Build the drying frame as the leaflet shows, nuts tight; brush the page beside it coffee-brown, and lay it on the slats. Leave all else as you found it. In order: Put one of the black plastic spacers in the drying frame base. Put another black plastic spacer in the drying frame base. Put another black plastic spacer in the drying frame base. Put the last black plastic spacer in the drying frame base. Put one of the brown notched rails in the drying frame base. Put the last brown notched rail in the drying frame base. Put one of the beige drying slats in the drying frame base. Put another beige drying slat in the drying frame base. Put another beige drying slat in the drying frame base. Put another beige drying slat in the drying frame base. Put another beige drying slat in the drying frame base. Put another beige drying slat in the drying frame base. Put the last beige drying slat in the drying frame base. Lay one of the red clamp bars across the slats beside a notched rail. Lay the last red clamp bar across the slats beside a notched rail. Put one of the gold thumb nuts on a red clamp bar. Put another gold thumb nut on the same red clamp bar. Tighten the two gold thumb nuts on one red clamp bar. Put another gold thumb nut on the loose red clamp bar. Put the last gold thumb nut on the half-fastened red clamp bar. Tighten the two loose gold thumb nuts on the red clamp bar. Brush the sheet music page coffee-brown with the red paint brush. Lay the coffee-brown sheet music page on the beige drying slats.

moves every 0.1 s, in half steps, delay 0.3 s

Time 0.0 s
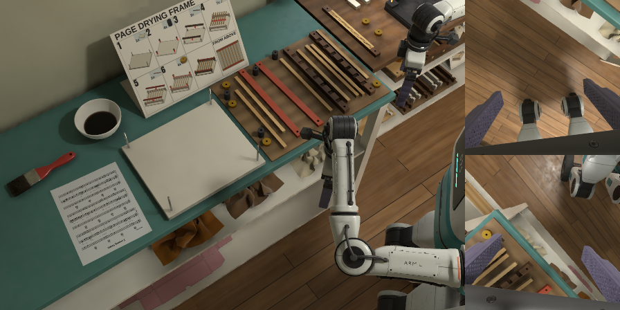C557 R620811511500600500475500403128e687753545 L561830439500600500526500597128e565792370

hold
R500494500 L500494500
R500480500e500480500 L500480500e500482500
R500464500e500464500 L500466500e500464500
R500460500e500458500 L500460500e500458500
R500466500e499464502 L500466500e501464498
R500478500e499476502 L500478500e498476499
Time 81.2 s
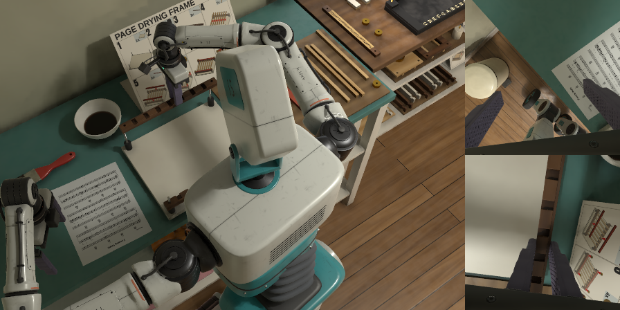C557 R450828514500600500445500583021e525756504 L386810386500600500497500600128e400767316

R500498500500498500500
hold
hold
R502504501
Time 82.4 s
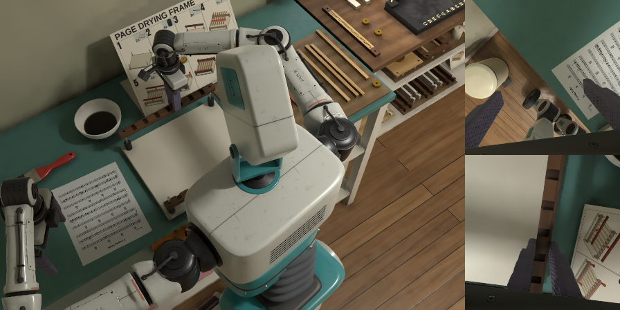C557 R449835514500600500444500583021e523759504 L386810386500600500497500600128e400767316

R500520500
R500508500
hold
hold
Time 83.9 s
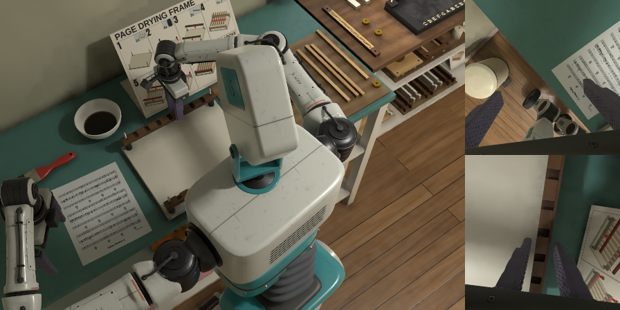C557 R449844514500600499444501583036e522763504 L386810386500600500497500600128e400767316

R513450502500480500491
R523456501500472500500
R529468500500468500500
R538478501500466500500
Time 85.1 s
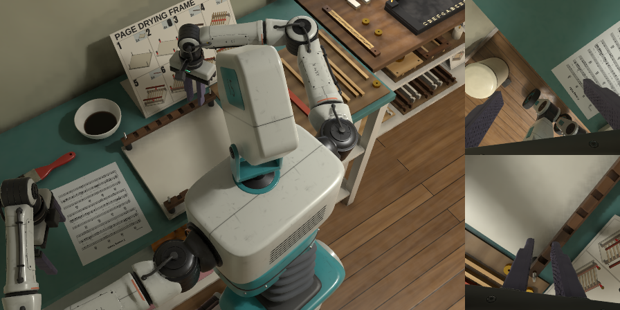C557 R467830515499600500410499543027e543756510 L386810386500600500497500600128e400767316

R558502502498464499500
R558502502498464499500
R560500503499466497500
R560500503501466498500
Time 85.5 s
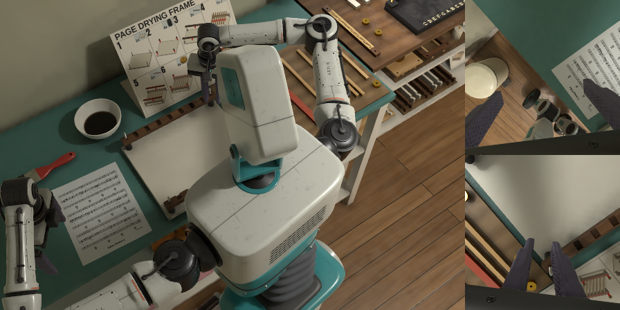C557 R481830516499600500402499517027e556757512 L386810386500600500497500600128e400767316

R558500502500464500500e556502491
R557500501498464499500e555498488
R555500500498466499500
R549502501501466498500
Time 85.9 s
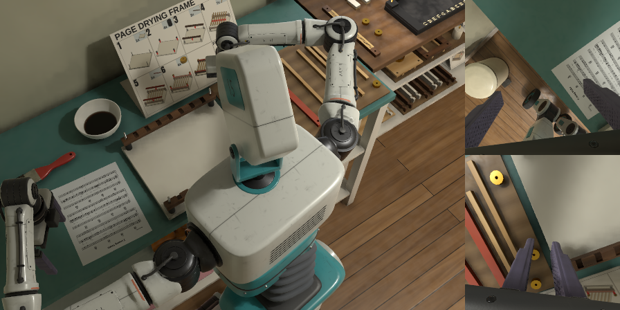C557 R493830517500600500400500490027e569758511 L386810386500600500497500600128e400767316

R546502503501466498500
R543502504500466500500
R539504502500470500500
R535508501498480499500
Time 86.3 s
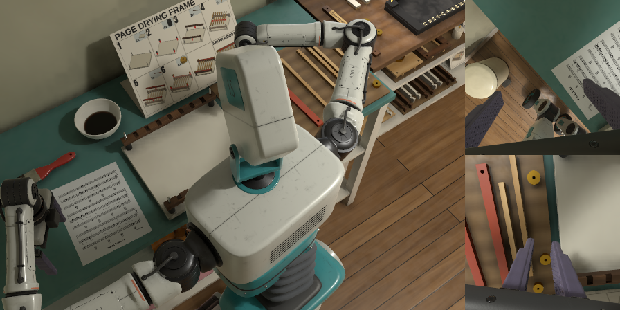C557 R505830517500600500407500464027e580759508 L386810386500600500497500600128e400767316

R531512501499490497500
hold
R506504499500500500500
hold
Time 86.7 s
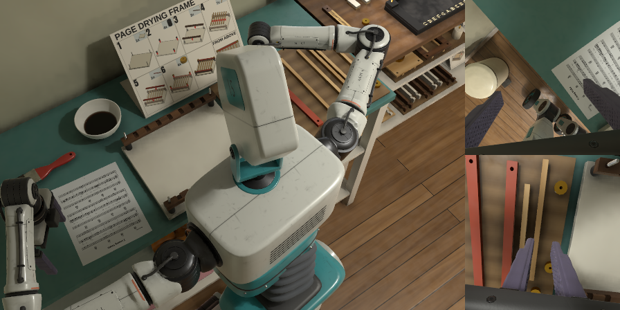C557 R514831518499600500416499445027e588761506 L386810386500600500497500600128e400767316

hold
R500512500
R500530500
R500558500
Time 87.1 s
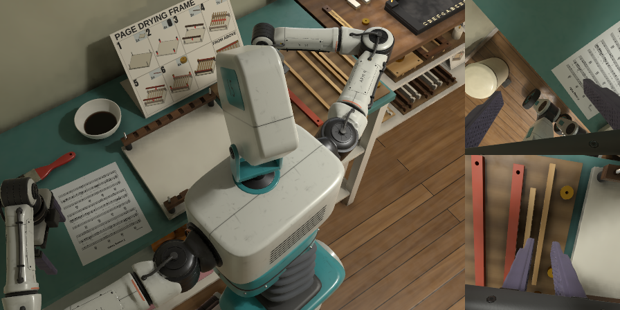C557 R516832518500600500417500444027e590762505 L386810386500600500497500600128e400767316

R502580501500502500500
R502582501
R500572500
R500556500e488508504
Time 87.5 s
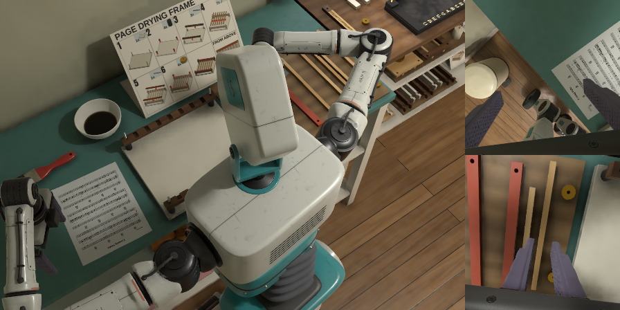C557 R516839518500600500417500444027e590764505 L386810386500600500497500600128e400767316

R500538500
R499516502
hold
R500500500
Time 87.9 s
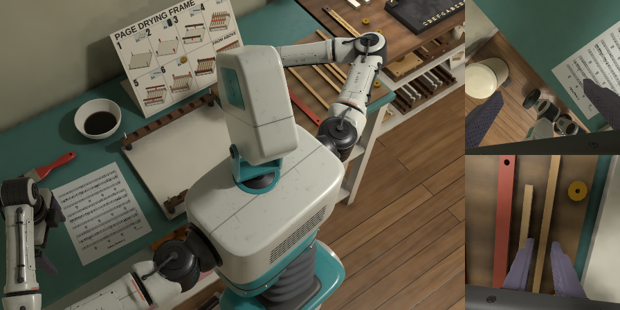C557 R517855518500600500417500445027e588767506 L386810386500600500497500600128e400767316

hold
R500500500500500500480
hold
hold
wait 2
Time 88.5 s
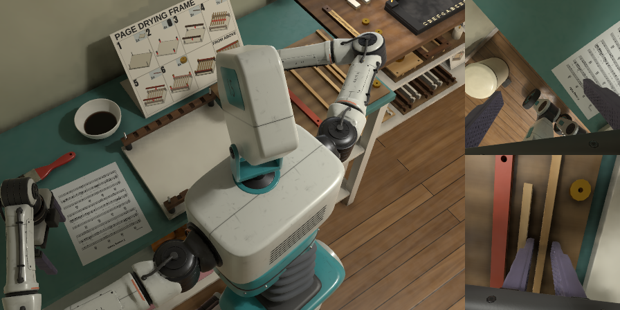C557 R516857518500600500417500445027e587768506 L386810386500600500497500600128e400767316

hold
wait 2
R500484500
R500466500
R500438500
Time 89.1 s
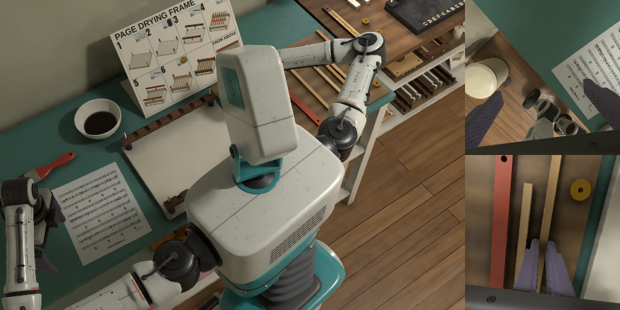C557 R516857518500600500417500445011e587768506 L386810386500600500497500600128e400767316

R499416497
R488406492
R473410483
R450432467
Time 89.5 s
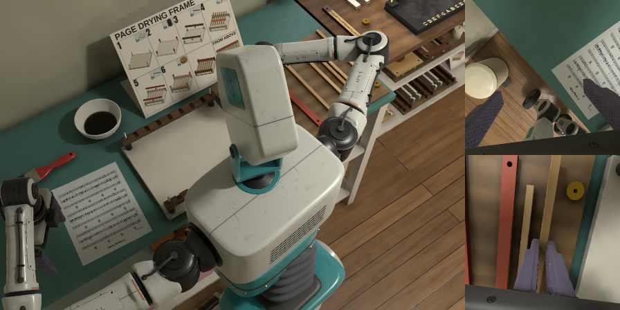C557 R516847518500600500417500445011e589766506 L386810386500600500497500600128e400767316

R429456456e435470522
R417480448e418472523
R415494444e413480520
R413500443e409486515
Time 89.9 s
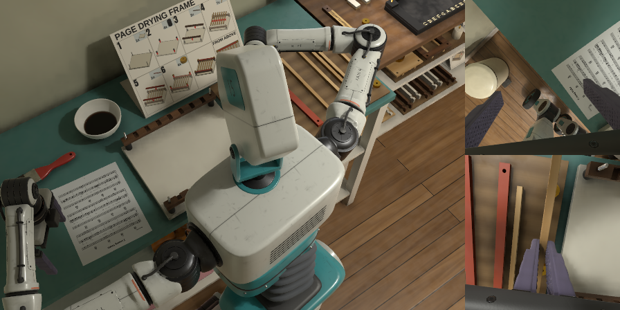C557 R509830513500600500417500445011e585761507 L386810386500600500497500600128e400767316

R412500445e408488509
R413500443e407490504
R413500443499498502500
R412500445
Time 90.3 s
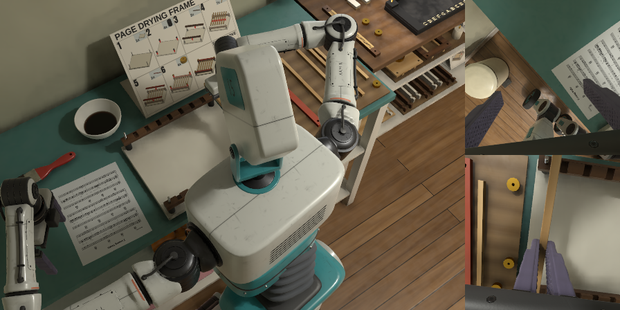C557 R490829501501600500417501445011e566756511 L386810386500600500497500600128e400767316

R413500446
R415500444
R413500443
R412500445e411492464
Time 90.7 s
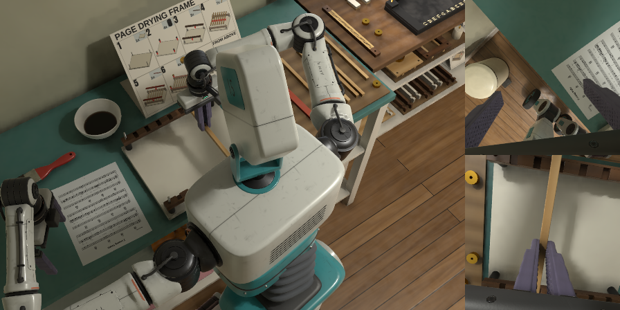C557 R471829488501600500417501444011e545754510 L386810386500600500497500600128e400767316

R413500446e413496458
R416502445e418502454
R423506450e425510454
R446512465
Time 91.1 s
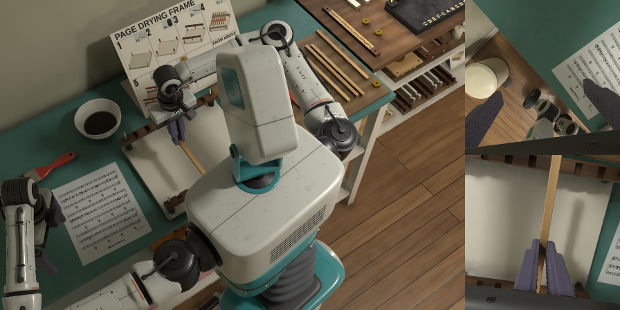C557 R452829476501600500417501444011e524754503 L386810386500600500497500600128e400767316

R469516482
R487510494
R497504498
hold
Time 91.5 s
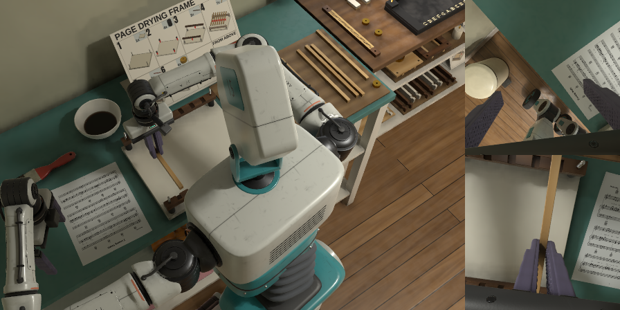C557 R438831466501600500417500444011e508756494 L386810386500600500497500600128e400767316

hold
R500510500
R500520500
R500534500
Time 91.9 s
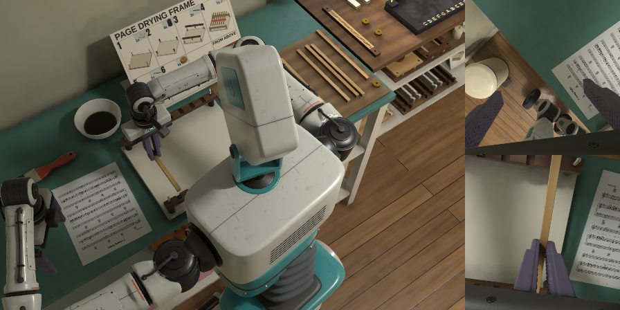C557 R437831465500600500417500444011e507757493 L386810386500600500497500600128e400767316

R499544502
R497538501
R498526499
R500518500502498501500
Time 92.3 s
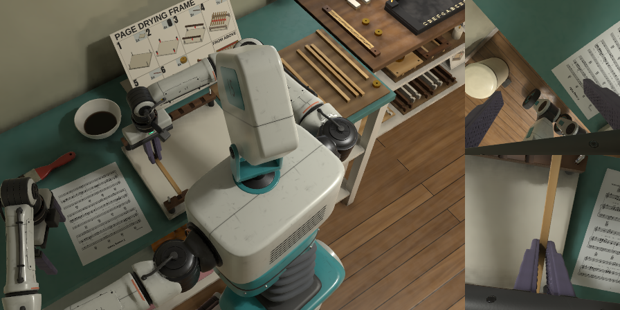C557 R437837466500600500417500444011e507759493 L386810386500600500497500600128e400767316

R500516500
R500510500
hold
hold
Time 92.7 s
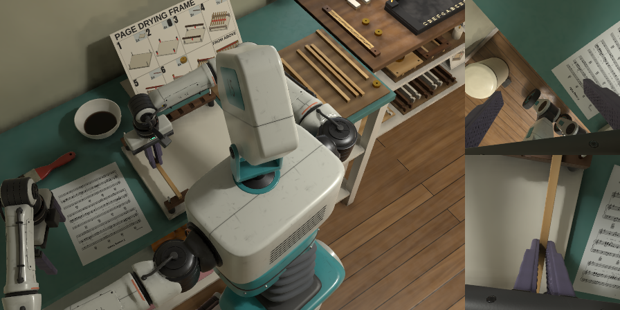C557 R437843466500600500418500443011e506762493 L386810386500600500497500600128e400767316

R500502500500500500515
hold
hold
hold
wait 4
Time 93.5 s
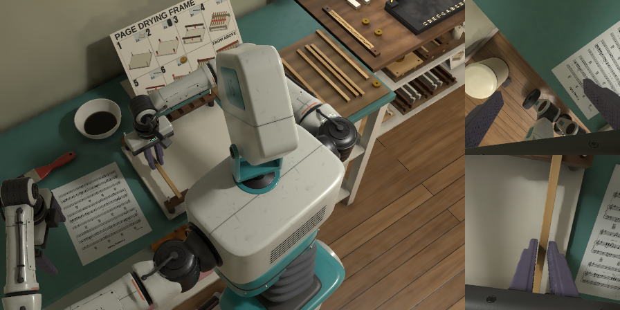C557 R437844466500600500418500443026e506763493 L386810386500600500497500600128e400767316

R500482500
R503464502500500500504
R516444513
R534436529
R555452548
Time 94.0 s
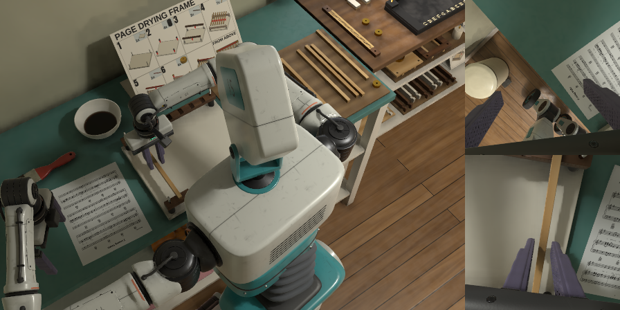C557 R437841466500600500418500443026e506762493 L386810386500600500497500600128e400767316

R575478561498502499497
R584492569
R584498572e591492540
R584500572
